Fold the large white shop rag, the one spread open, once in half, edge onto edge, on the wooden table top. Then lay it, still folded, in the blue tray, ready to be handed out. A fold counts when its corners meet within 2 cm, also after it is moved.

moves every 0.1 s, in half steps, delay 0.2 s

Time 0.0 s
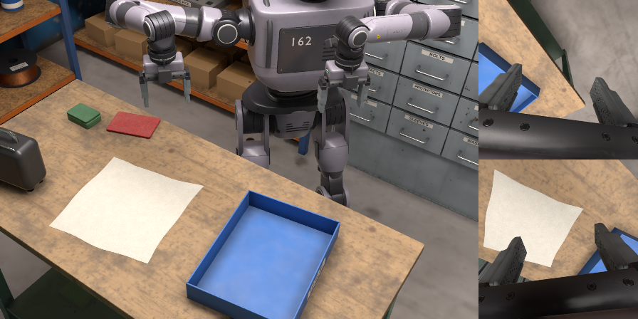C542 R456716545500600501599500516094e422682605 L569717541500600501599500517094e632672573

hold
R500504500 L500504500
R500514500e500514500 L500514500e500514500
R500528500e500528500 L500528500e500530500
R500542500e500540500 L500542500e500540500
R500550500e497550499 L500550500e502546499
R500550500e497550499 L500550500e502546499
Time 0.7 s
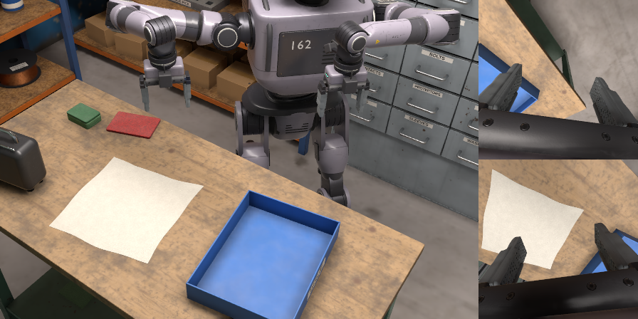C542 R456720545500600501599500516094e422686605 L569721541500600501599500517094e632675573

R500544500e500544500 L500544500e500542500
R500542500e500542500 L500542500e500542500
R500540500e500542500 L500540500e500542500
R500540500e500540500 L500540500e500542500
R500542500e500540500 L500540500e500540500
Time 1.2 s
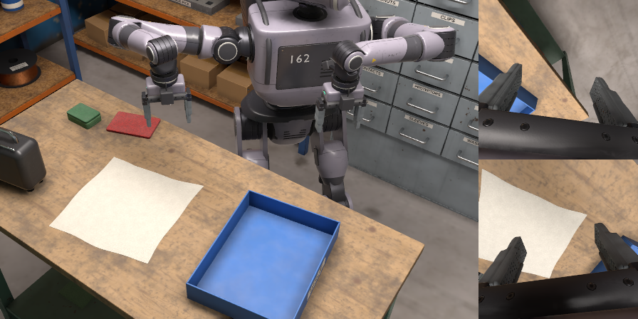C542 R456733545500600501599500516094e422698605 L569734541500600501599500517094e632687572

R500538500e500538500 L500540500e500540500
R500536500e500538500 L500538500e500538500
R500536500e500536500 L500536500e500538500
R500536500e500536500 L500534500e498536501
R500528500e503530501 L500528500e497534503
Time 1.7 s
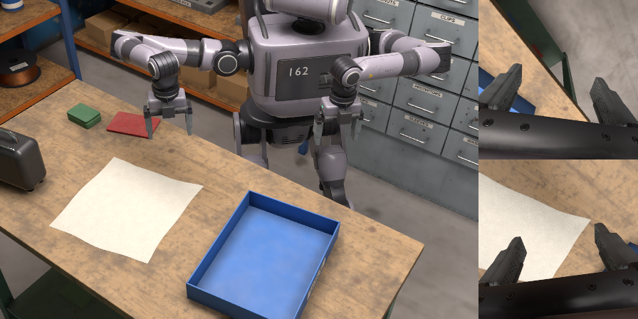C542 R456744545500600501599500516094e422709605 L569745541500600501599500517094e632698572

R500516500 L500516500e496522502
hold
hold
hold
hold
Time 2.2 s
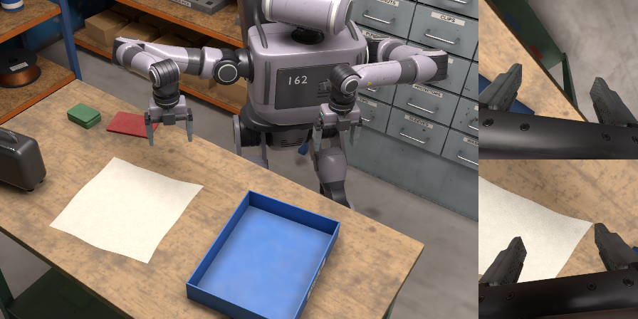C542 R456748545500600501599500516094e422715605 L569749541500600500599500517094e632705573

hold
hold
R498502501500504500500
R496504500500512500500
R492506501500522500500
R489508500499528498500e497506508
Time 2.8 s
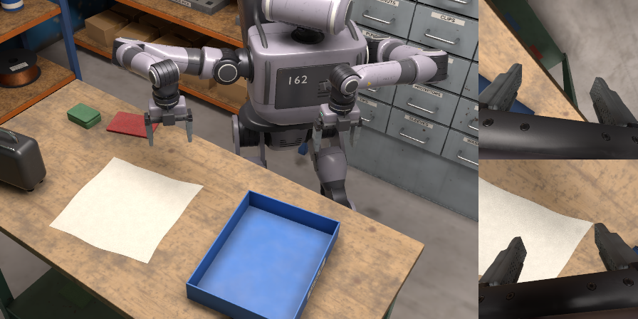C542 R456749545500600501599500514094e422716605 L569750541500600501599500517094e632705573

R489510500499536498500e496508511
R487512499499542498500e497510508
R485514500501548497500e496514506
R485516500501556497500e496514506
R487520499502560499500e494518507
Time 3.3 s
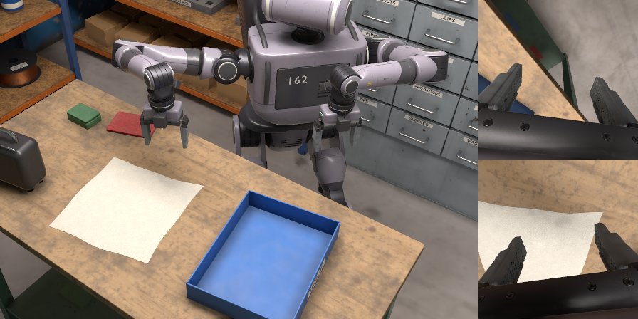C542 R453751545502600500599499486094e421718606 L569750541500600501599500517094e632705573

R486522497502564499500e495520504
R488524497501568497500e495522504
R489524496501570497500e496522502
R491524495504570498500e496524500
R495526493504572498500e498522494
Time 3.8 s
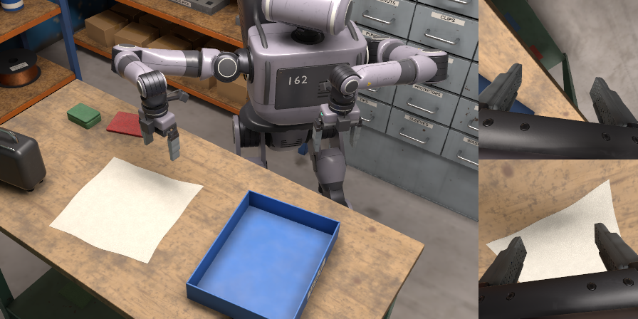C542 R449757544504600500571497429094e420723608 L569750541500600501599500517094e632705573

R497526493504572498500e498522494
R501524491504570498500e498524490
R502522488502570499500e498520490
R503522488503568501500e500518489
R504520489503566501500e500514489
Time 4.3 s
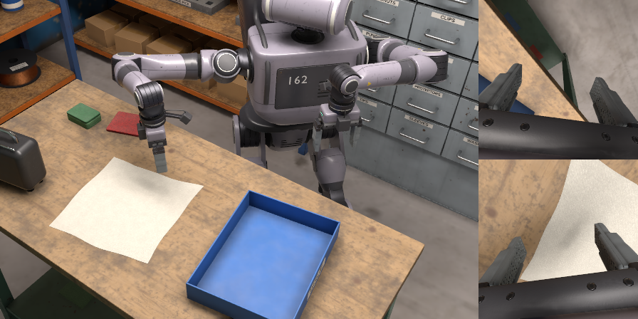C542 R448763543505600501519500402094e419729606 L569750541500600501599500517094e632705573

R506520489503562501500
R506516489501558502500
R506514489502552504500
R506510489502548504500
R506510489501542502500e503506488
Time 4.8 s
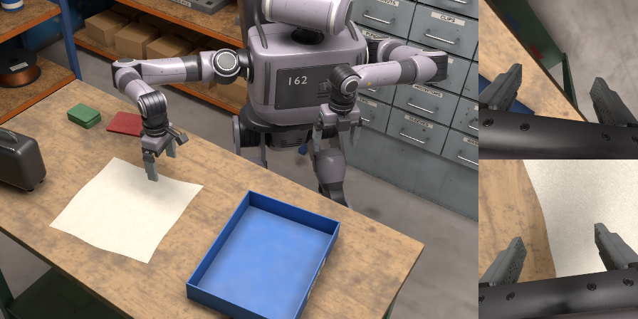C542 R450769539503600500455502410094e420733603 L569750541500600501599500517094e632705573

R505508491501536502500e502502490
R504506494501530502500e501500493
R504504494499524503500
R502504495499518503500
R501502497501512502500
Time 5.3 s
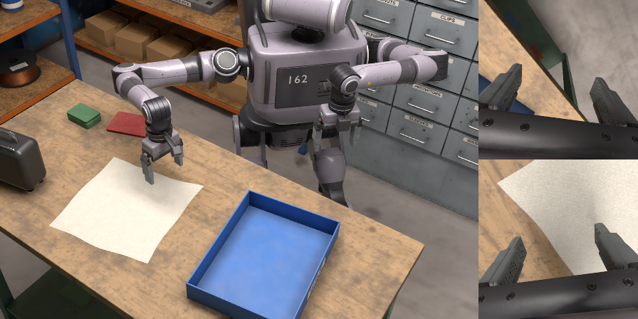C542 R451771537501600500427501431094e420735600 L569750541500600501599500517094e632705573

hold
hold
R499502498500500500494
R495512489
R491524478500500500486
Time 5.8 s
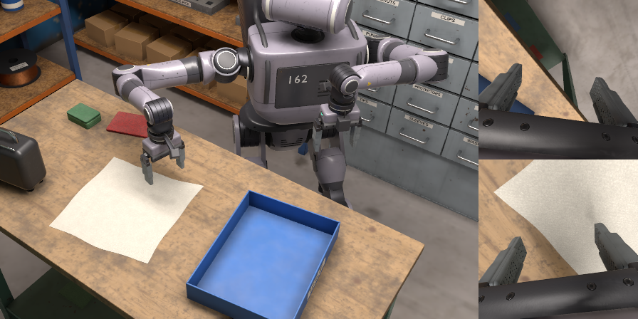C542 R451771536500600500423500437094e421736599 L569750541500600501599500517094e632705573

R488534472
R488538472497498499500
R492538482
R496532491
R498518496
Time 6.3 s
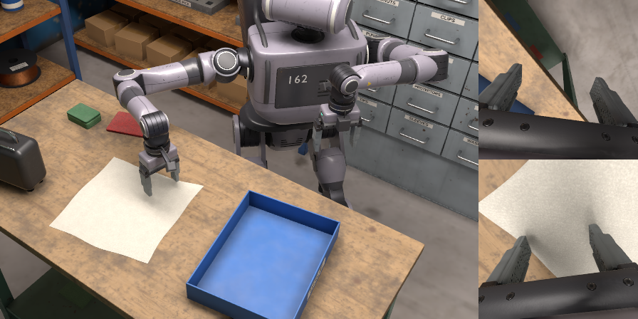C542 R449778531500600500423500436080e422738596 L569750541500600501599500517094e632705573

hold
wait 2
R500500500
R500502500
R500504500
R500504500
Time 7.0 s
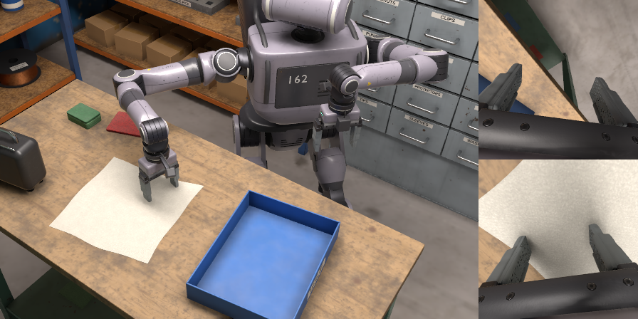C542 R449783530500600499423500436080e422739596 L569750541500600501599500517094e632705573

R500504500
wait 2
R514504496501500502500
R525504492
R534504488501502502500
R538504486
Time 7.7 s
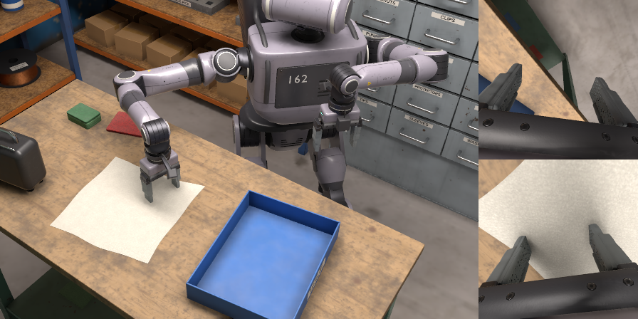C542 R450783529500600500423500436080e422739595 L569750541500600500599500517094e632705573

R539504485
R539504485
R539504485
R539504485
R539504485
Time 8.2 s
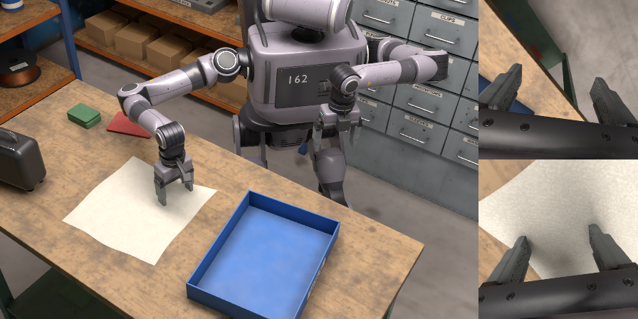C542 R460783526500600501422500437080e426745588 L569750541500600500599500517094e632705573

R538504486
R534504488
R527504491e512502482
R517498493e504490489
R507492497e500488496
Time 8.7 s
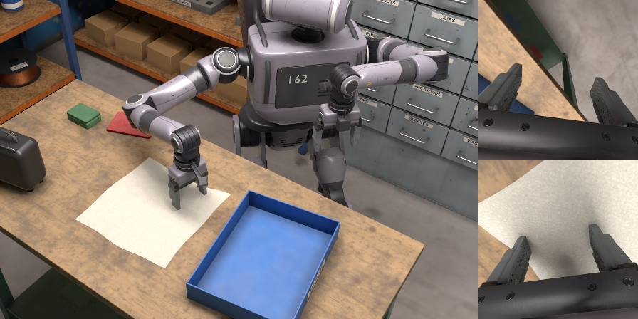C542 R469783523500600501423500437080e431749580 L569750541500600500599500517094e632705573

R500480500e500486496
R498472501e498480496
R499480498e497484499
hold
hold
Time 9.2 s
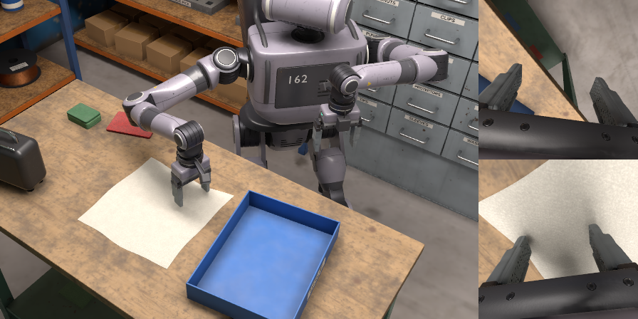C542 R471779522499600500422500437080e431746578 L569750541500600501599500517094e632705573

hold
R497494488497502499500 L488502498504492505500
R494488476495504498496 L475504498507482510494
R492484466493506499500 L466506497511472515500
R492480460491508499493 L459506496512466519490
R490476450488510498500 L449506493514460522500
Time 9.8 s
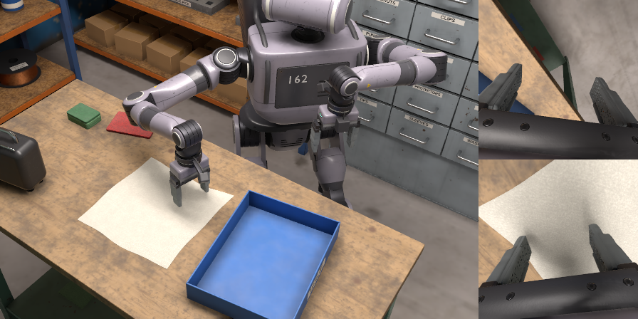C542 R470778520500600499422499438080e431745577 L567750541497600502598502521094e631706572

R487474445488512497496 L442506492517456523485
R487478440486512497500 L440508493517454525500
R487484440486512497497 L440510491518452527495e497520493
R487492440488512497500 L439512489518452527500e498518494
R486498441488512497496 L439514489516452528495
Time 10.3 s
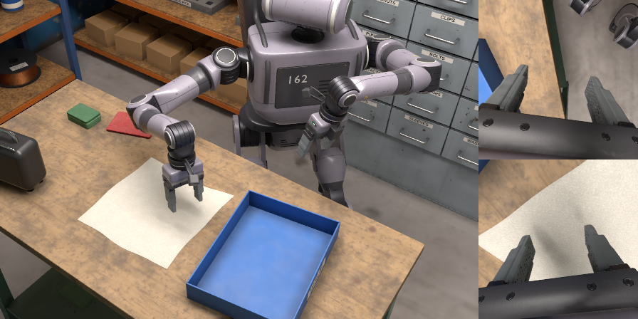C542 R467771506502599488416495446069e435744572 L553752539474596511579515559079e628711569

R486502441488512497500 L439514489516452528500
R486500441488512497497 L440512487518452527495
R486498441489512496500 L440514487518454527500
R486500441491512493496 L440516487518454527495
R487500440491512493500 L442516486518452527500
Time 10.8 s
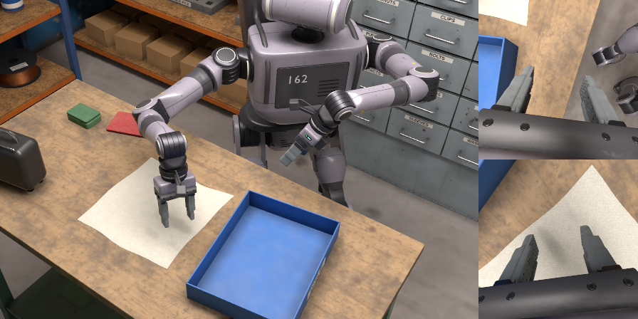C542 R464770491503598478411493456059e441744566 L538755536448585508545519588064e627717567

R488498442489512494495 L442516486517452525494
R488496442489512494500 L435520484515458524500e477502497
R486496443491514493496 L430526484513464520494
R489496448490514491500 L432528483510474513500
R492494456490512491500 L437528486506484508497
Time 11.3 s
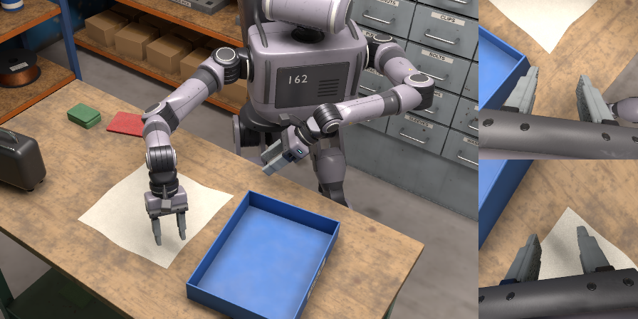C542 R460770474506595468405495468050e449742559 L519760532428568492496507600053e624722566

R492494466492510492500 L448522490502490506500
R494496476496508495500 L462516492502492504500
R497498488 L481508495
R499498494498502501497
R501498497498500501497
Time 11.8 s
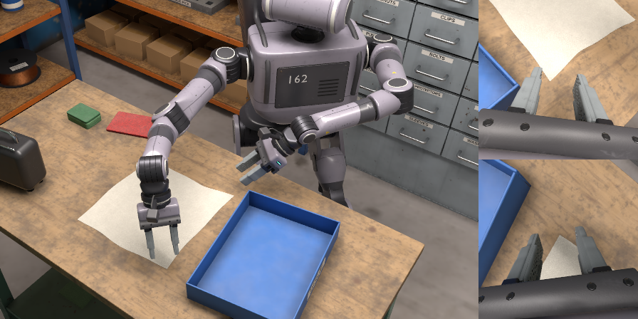C542 R458769463509592461402500478046e456738554 L504767528424563484480500598044e611725565

hold
hold
hold
hold
R499518507499498498500 L493516494500498504493
R499534513497498499500 L486532488499494509486
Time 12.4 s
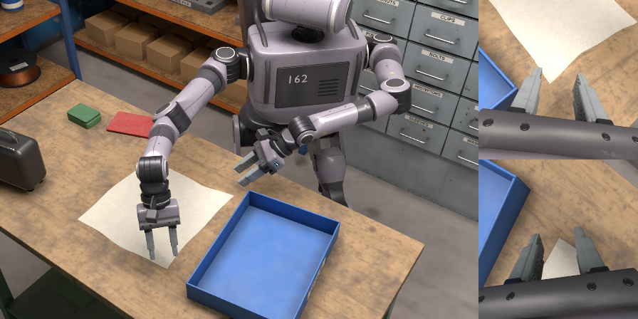C542 R458768462509591460402500479043e457737553 L503767528424563484479500598044e610725565

R499544513496496500500 L480542489498492510500
R500546511496496500500 L478542490497494508500
R500540504497498499500 L478538490498496505500
R501532497 L481530491
R503516497 L489516496
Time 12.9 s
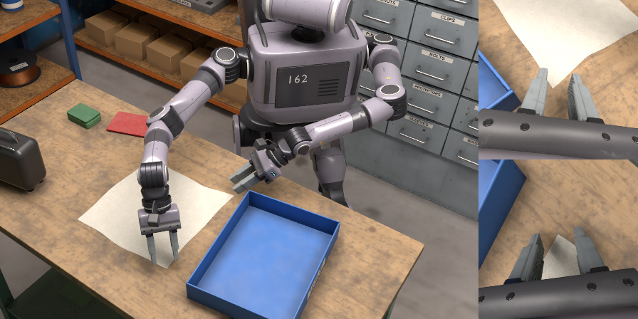C542 R458777465510590458403500476043e451744558 L500775526421558479475500597030e608731565

hold
R500500500
L500500500
hold
R499502498 L497502499
R501504497 L495502498
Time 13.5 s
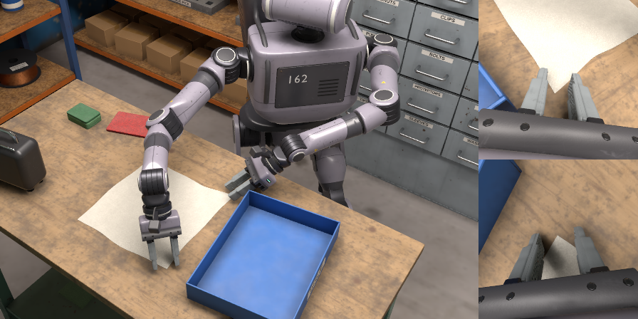C542 R458781464510590458403500476043e450746558 L497779524421557478474500597030e604735566

R501508497 L495504498
R501508497 L496504500
hold
hold
R499506498500500500500
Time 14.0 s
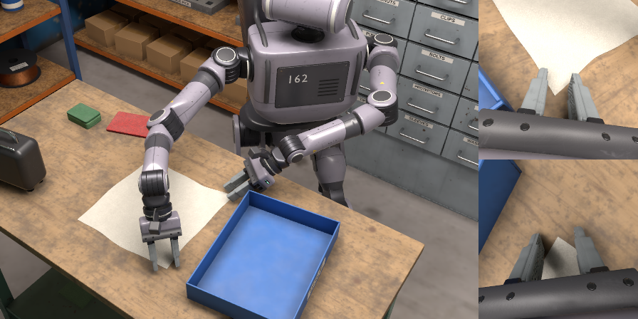C542 R458782464511590458403500476043e451747558 L496780524421557478474500597030e603736566

hold
hold
L497502499
L495504498
L495504498
L495504498
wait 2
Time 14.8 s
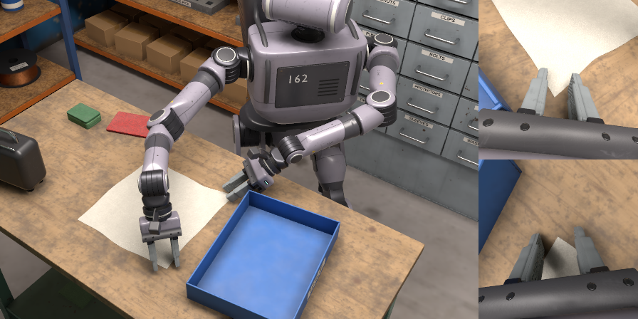C542 R458782464511590458403500476043e451747558 L496780524421557478474500597030e602736566

R499506498500500500492 L497506499500498500494
R500506500500500500483 L499506498500498500488
L497506499500500500500
R499506498500500500475 L497506499500500500482
hold
